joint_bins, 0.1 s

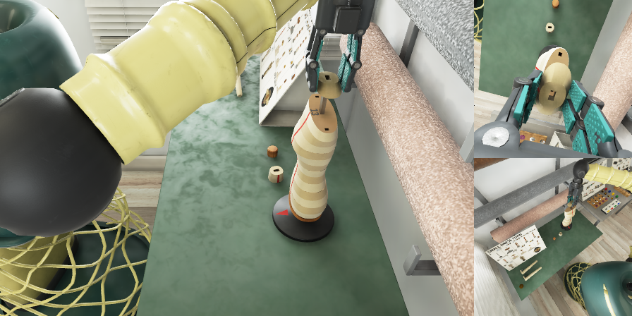R joints 122 26 87 89 120 101 -37, 701 1 365, 0 0 -100, 97 22 0, 43. Torso joints 404. Base. Camera 678 -607 698, -16 73 -66, 98 22 1

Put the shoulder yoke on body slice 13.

128 128 128 128 128 128 127 84 128 128 128 128
